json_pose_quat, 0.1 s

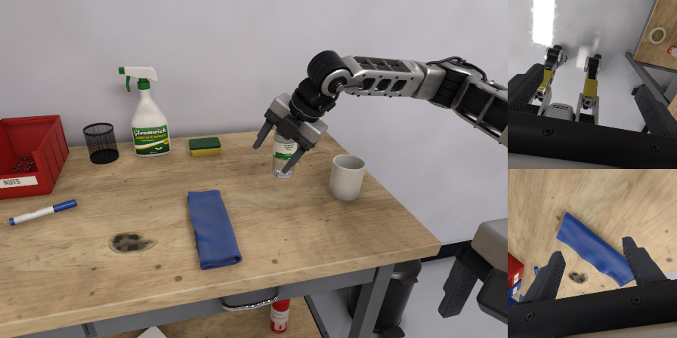R 394 -556 1065, 35 -29 -89, -63 63 -46, 70. L 335 -65 1111, 0 0 -100, 0 -100 0, 110. Camera 596 43 1407, -22 -83 -51, -97 25 2
{"right": {"position": [0.394, -0.556, 1.065], "rotation": [0.108, -0.377, 0.896, -0.209], "gripper": 0.070}, "left": {"position": [0.335, -0.065, 1.111], "rotation": [0.000, 1.000, 0.000, 0.000], "gripper": 0.110}}

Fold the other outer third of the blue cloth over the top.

{"right": {"position": [0.392, -0.556, 1.066], "rotation": [0.108, -0.376, 0.896, -0.207]}}
